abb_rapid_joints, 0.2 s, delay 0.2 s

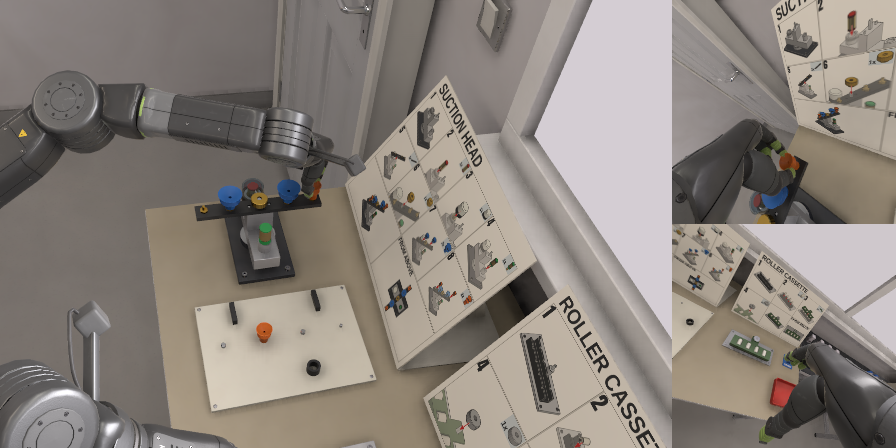R joints 122 29 -55 89 -107 115 -129, 526 -150 292, 0 0 -100, 100 0 0, 96, tips 15 -12 123, 21 106 124, 4 106 125, -13 107 122, -28 104 102. L joints 133 34 -124 55 80 -86 80, 676 431 132, 0 4 -100, -42 -91 -4, 5, tips 15 -33 124, 15 -62 125, 6 -45 63, -10 -42 56, -22 -42 51. Torso joints 151. Base. Camera 567 -392 954, 13 66 -74, 99 -7 11
T_ROB_R: MoveAbsJ [121.9,29.4,-54.8,89.3,-107.0,115.3,-128.7], vmax, fine, tool0;
T_ROB_R: g_MoveTo 96.0;
T_ROB_R: Set_thumb [15.0,-12.0,123.1];
T_ROB_R: Set_index [21.1,105.7,124.2];
T_ROB_R: Set_middle [4.0,106.2,125.3];
T_ROB_R: Set_ring [-12.5,106.7,121.6];
T_ROB_R: Set_little [-28.2,104.4,102.2];
T_ROB_L: MoveAbsJ [133.0,33.9,-123.8,55.3,80.3,-85.9,79.9], vmax, fine, tool0;
T_ROB_L: g_MoveTo 5.4;
T_ROB_L: Set_thumb [14.5,-32.9,124.0];
T_ROB_L: Set_index [15.3,-61.9,125.1];
T_ROB_L: Set_middle [6.4,-44.7,63.1];
T_ROB_L: Set_ring [-10.4,-42.2,55.8];
T_ROB_L: Set_little [-21.9,-41.9,50.5];
Set_torso [151.4];
Set_base [0.0,0.0,0.0];

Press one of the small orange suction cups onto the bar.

T_ROB_R: MoveAbsJ [121.8,29.4,-54.8,89.4,-107.0,115.3,-128.6], vmax, fine, tool0;
T_ROB_L: MoveAbsJ [132.9,33.8,-123.7,55.0,80.3,-86.0,79.7], vmax, fine, tool0;
T_ROB_L: g_MoveTo 10.4;
T_ROB_L: Set_thumb [14.1,-29.1,124.4];
T_ROB_L: Set_index [15.2,-65.4,125.5];
T_ROB_L: Set_middle [6.3,-44.2,63.7];
T_ROB_L: Set_ring [-10.6,-42.4,55.6];
T_ROB_L: Set_little [-21.5,-41.9,50.5];
